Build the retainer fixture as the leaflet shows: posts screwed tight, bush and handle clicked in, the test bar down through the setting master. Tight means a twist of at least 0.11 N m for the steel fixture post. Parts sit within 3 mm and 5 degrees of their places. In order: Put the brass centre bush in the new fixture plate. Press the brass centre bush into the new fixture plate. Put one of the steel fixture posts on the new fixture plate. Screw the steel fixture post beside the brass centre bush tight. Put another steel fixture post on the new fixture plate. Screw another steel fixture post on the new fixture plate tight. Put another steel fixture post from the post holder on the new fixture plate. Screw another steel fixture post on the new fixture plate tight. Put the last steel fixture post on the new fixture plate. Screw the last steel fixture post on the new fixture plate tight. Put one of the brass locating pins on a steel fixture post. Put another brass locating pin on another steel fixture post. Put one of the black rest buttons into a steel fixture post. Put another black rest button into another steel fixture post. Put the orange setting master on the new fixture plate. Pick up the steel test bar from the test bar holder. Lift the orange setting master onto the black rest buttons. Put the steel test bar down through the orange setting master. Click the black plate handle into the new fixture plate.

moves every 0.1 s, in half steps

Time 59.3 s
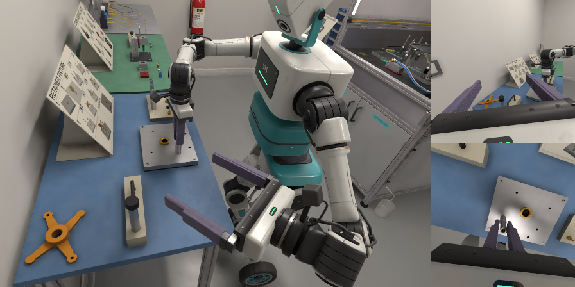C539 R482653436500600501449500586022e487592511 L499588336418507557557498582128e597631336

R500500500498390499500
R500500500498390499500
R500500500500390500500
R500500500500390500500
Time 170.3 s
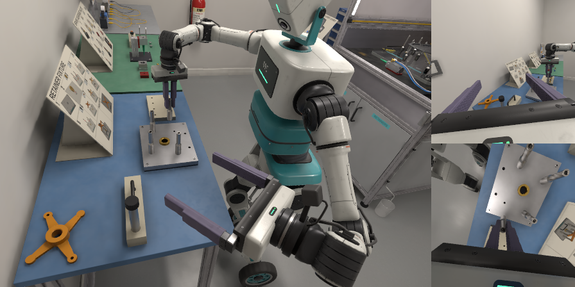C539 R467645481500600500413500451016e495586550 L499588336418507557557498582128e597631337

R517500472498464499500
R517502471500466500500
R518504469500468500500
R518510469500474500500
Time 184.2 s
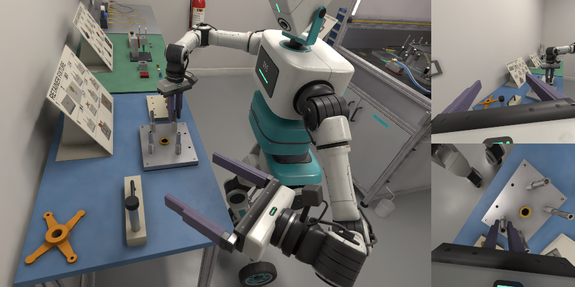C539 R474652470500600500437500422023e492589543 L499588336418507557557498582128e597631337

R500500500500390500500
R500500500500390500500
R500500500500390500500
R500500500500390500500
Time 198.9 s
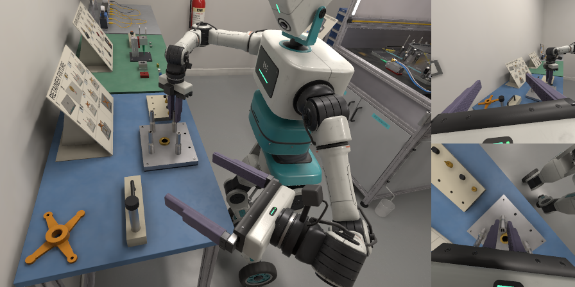C539 R474652470500600500583500444023e492588543 L499588336418507557557498582128e597631337

hold
hold
R500500500500502500478
R500500500500508500500
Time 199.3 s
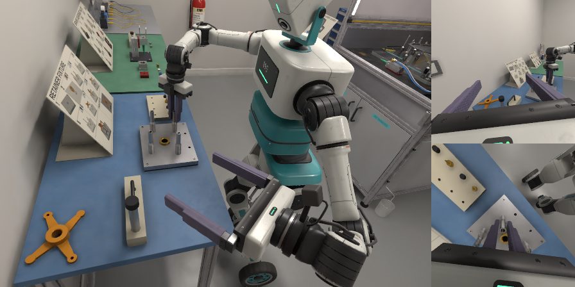C539 R474652470500600500582500443023e492588543 L499588336418507557557498582128e597631337

R500500500500546500500e499496497
R500500500500586500500
R500500500500602500500
R500500500500606500500
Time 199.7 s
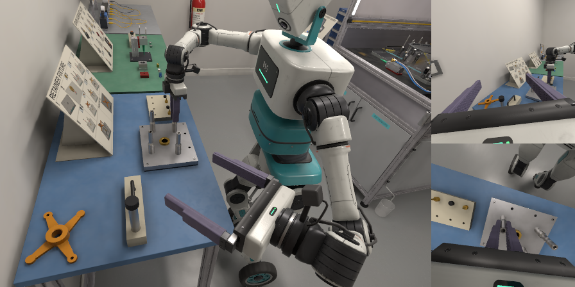C539 R474652470500600500533500406016e492588543 L499588336418507557557498582128e597631337

R500500500500608500500
R500500500500608500500
R500500500500606500500
R500500500500606500500e499498497
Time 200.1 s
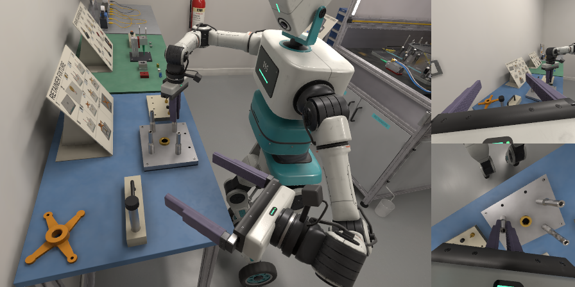C539 R474652470500600500455500411015e492590543 L499588336418507557557498582128e597631337

R500500500500608500500
R500500500500608500500
R500500500500606500500
R500500500500606500500
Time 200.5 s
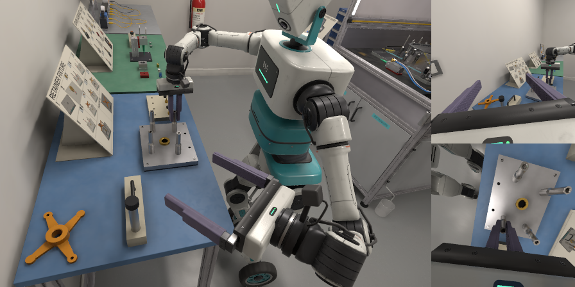C539 R474652470500600500404500472015e492590543 L499588336418507557557498582128e597631337

R500500500500608500500
R500500500500608500500
R500500500499606502500
R500500500499606502500
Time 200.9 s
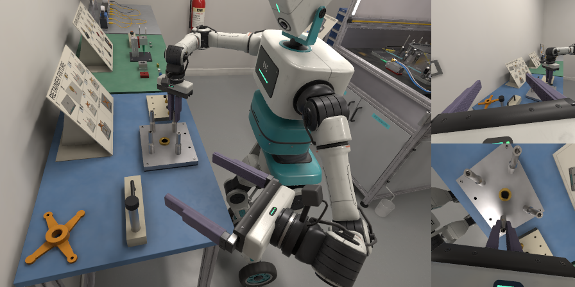C539 R474653470500600500413500550015e492592542 L499588336418507557557498582128e597631337

R500500500500608500500
R500500500500608500500
R500500500500606500500e500502500
R500500500500606500500
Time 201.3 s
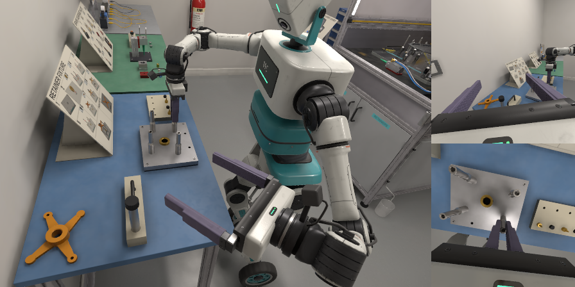C539 R473653470500600500476500597015e492593542 L499588336418507557557498582128e597631337

R500500500500608500500
R500500500500608500500
R500500500499608502500
R500502500500610500500
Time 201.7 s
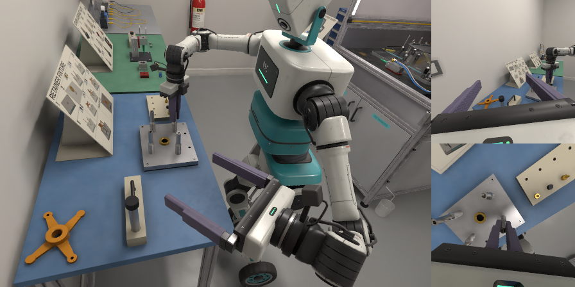C539 R473652470500600500553500585015e493594542 L499588336418507557557498582128e597631337

R501502498500610500500
R500502500500610500500
R500502500500608500500
R501502498500602500500e500502500
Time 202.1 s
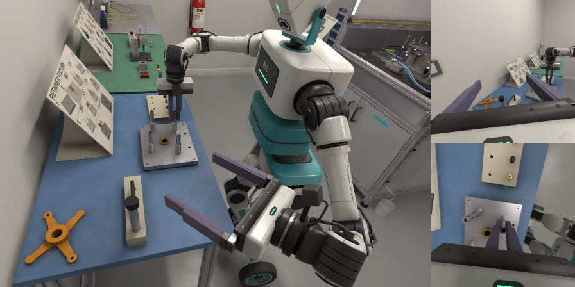C539 R474652470500600500598500521016e493596542 L499588336418507557557498582128e597631337

R501502498500564500500
R500502500500524500500
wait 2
R501502498500502500517
hold
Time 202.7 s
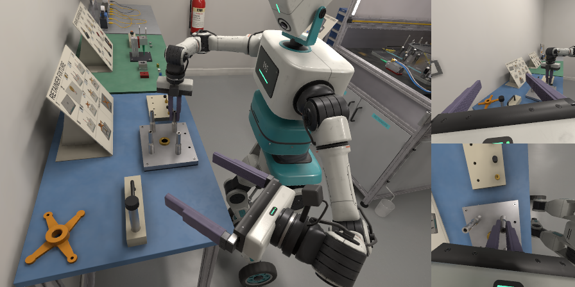C539 R474652470500600501600500502015e493596542 L499588336418507557557498582128e597631337

hold
hold
hold
hold
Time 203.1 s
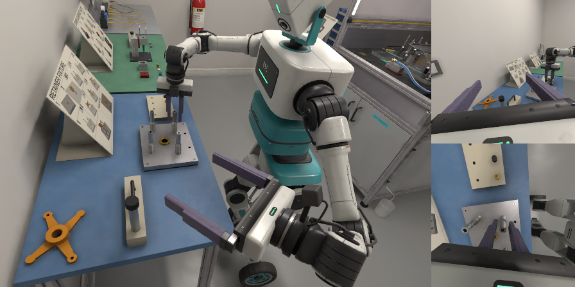C539 R474653470500600501600500501033e493596542 L499588336418507557557498582128e597631337

R500496500500498500500
R499484502502488501500
R499468502504478502500
R499458502506470501500
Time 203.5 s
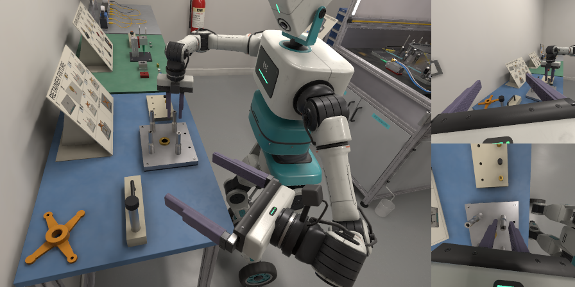C539 R474648470499600502599500513033e492594541 L499588336418507557557498582128e597631337

R498454504508466501500e489460484
R498456505508466501500e492446494
R499462508508466501500e495442498
R497470512509464504500e499452502
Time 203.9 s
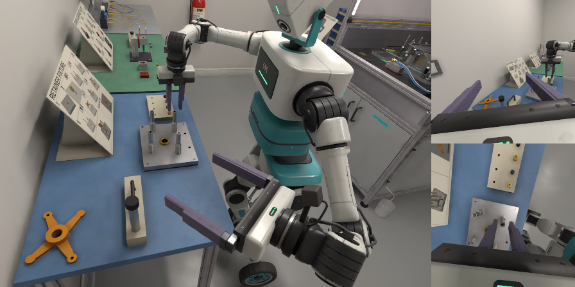C539 R473639472496600508592500538033e490584539 L499588336418507557557498582128e597631336

R494478515507464503500e503456508
R493492521507466503500e505464509
R491500525507466505500e507480514
R490508528507466505500
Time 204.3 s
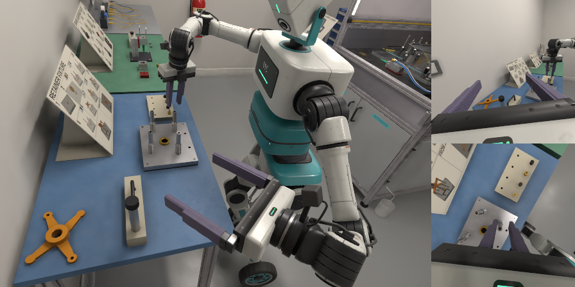C539 R471637476490599512579501562033e491577542 L499588336418507557557498582128e597631337

R488518532507466505500
R489526535507466505500
R488528536506466507500
R486530536506466507500
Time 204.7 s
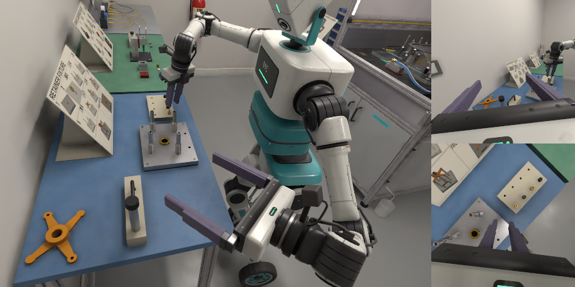C539 R469643484482598513560500580033e494578548 L499588336418507557557498582128e597631337

R486530536504464506500
R486530536503464508500
R488530536503466508500
R486528536503466508500
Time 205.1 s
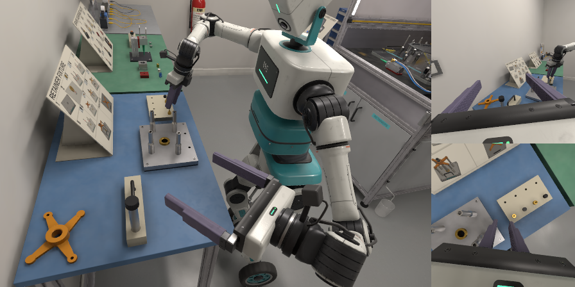C539 R466650492474596509537501593033e499581557 L499588336418507557557498582128e597631337

R487530534503466508500
R488530532503466508500
R489528530502466510500
R490526528500466509500
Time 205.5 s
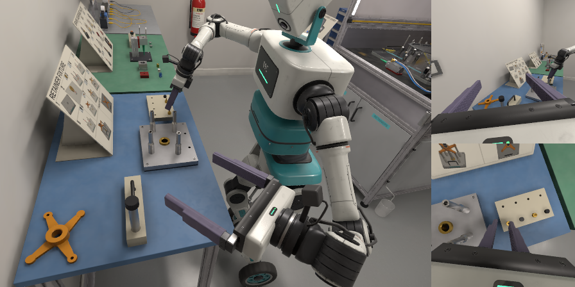C539 R463656499466594503511501599033e507584567 L499588336418507557557498582128e597631337

R489524524500466509500
R491534520501470507500
R493542516499476506500
R496542509498486504500
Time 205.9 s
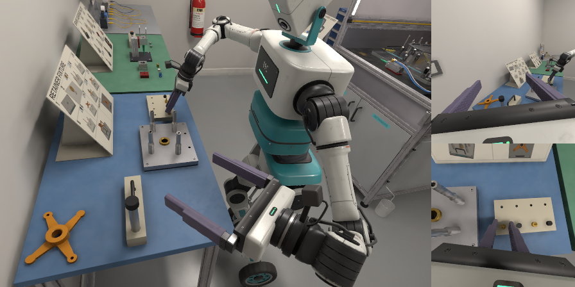C539 R461664503462592496490501600033e515587574 L499588336418507557557498582128e597631337

R498536504
R500520500
hold
hold
hold
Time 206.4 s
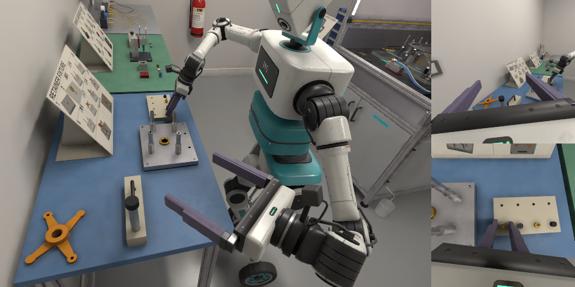C539 R461668503461592495489501599033e515589574 L499588336418507557557498582128e597631337

hold
R500500500
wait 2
R500498500501500498468
R502498501503500499500
R500498500
hold
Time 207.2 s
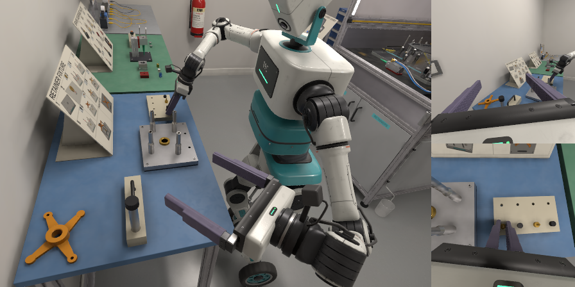C539 R462667503462592496489500599015e515589574 L499588336418507557557498582128e597631337

hold
hold
hold
R500478500
R500452500
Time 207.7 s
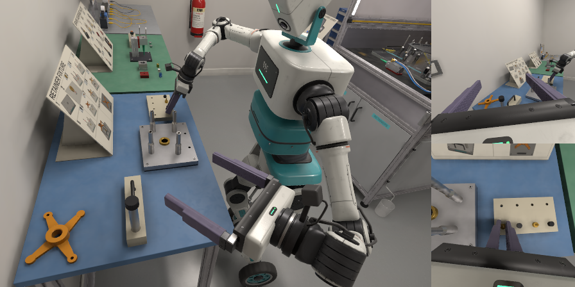C539 R462664503462592496489500599015e515588574 L499588336418507557557498582128e597631337

R501428498500492500500
R502414495500484500500
R505404478500478500500
R510404458500476500500e488460488
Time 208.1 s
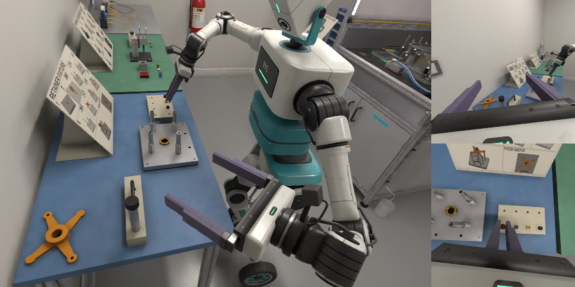C539 R462645500462592491477500597015e517582576 L499588336418507557557498582128e597631337

R518420434501474498500
R523442414501472498500
R527466400500474500500
R528484392500478500500
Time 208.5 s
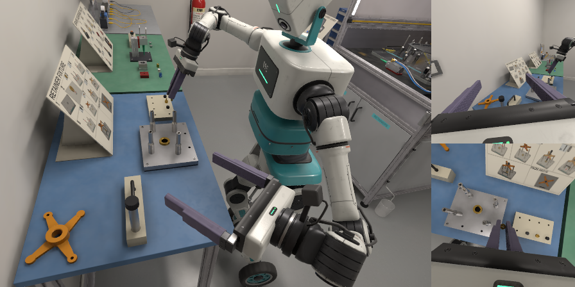C539 R468634480465592485458499591015e507576567 L499588336418507557557498582128e597631337

R529494390498478499500
R529498390498478499500e446490419
R531498391497478501500e453484414
R531498391499478502500
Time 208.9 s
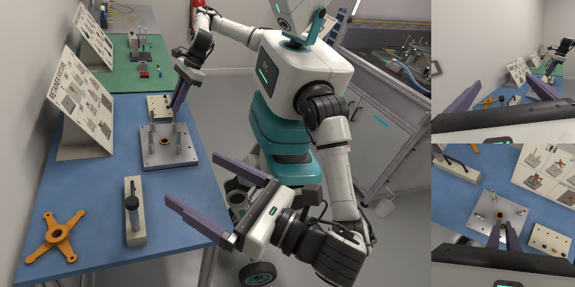C539 R474633456468592479444499583015e494573548 L499588336418507557557498582128e597631337

R530500393500476500500
R527504398498474499500
R521510422498482499500
R516514450497492501500
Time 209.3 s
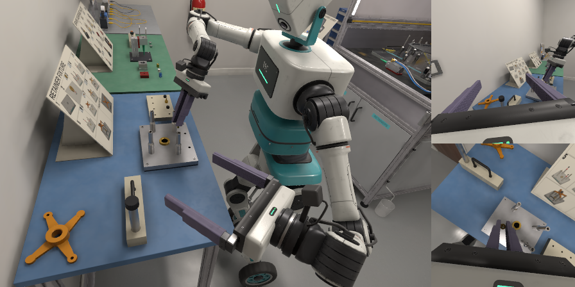C539 R480634437472593475432499574015e488573529 L499588336418507557557498582128e597631337

R508510477497496501500
R501504494
hold
hold
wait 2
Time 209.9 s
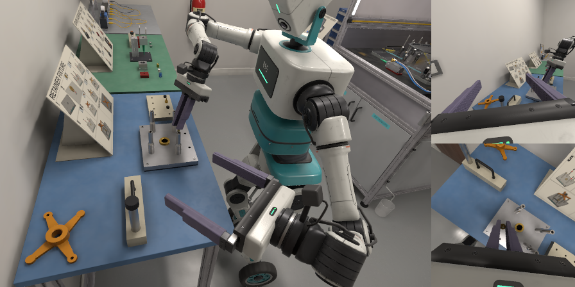C539 R480635435472592474431500573015e487574527 L499588336418507557557498582128e597631337

hold
R500502500
R502506501
R502510501
R502512501
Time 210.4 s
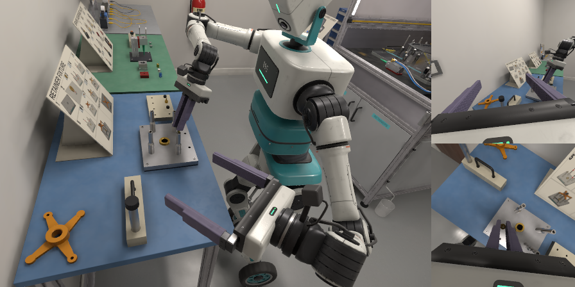C539 R481637435472592474431500573015e487575527 L499588336418507557557498582128e597631337

R500512500
R499510502
R499510502
R500512500
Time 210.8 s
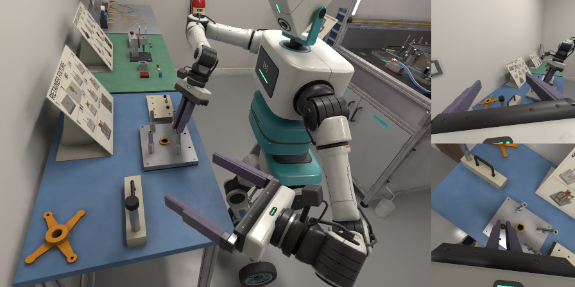C539 R480639435472592473431500573015e487576528 L499588336418507557557498582128e597631337

R500512500
R500512500
hold
hold
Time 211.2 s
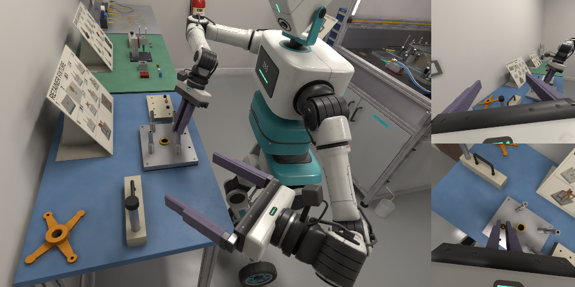C539 R480641435472592473431500573015e487578527 L499588336418507557557498582128e597631337

R500502500501500498518
hold
hold
hold
